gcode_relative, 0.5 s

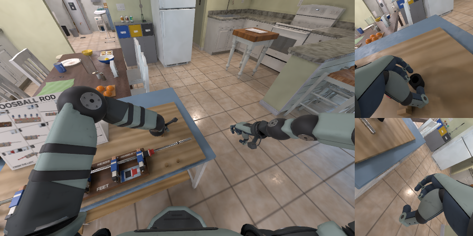R 441 -291 933, -1 0 -100, 94 35 -1, 24, tips 14 14 91, 14 65 92, 5 36 62, -8 34 55. L 581 60 851, 25 -37 -90, -82 -57 1, 23, tips 14 -14 90, 13 -65 91, 5 -36 63, -9 -34 56. Base. Camera 134 -3 1412, 68 -1 -74, -2 -100 0

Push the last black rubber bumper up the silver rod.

T1 G91 G1 X0.0 Y0.0 Z0.0 A0.0 B0.0 C0.0 S24.2
T2 G91 G1 X0.7 Y0.0 Z-6.4 A0.0 B0.0 C0.0 S14.7
T2 M100 (thumb) -0.3 -1.1 0.0
T2 M100 (index) 1.0 5.5 0.1
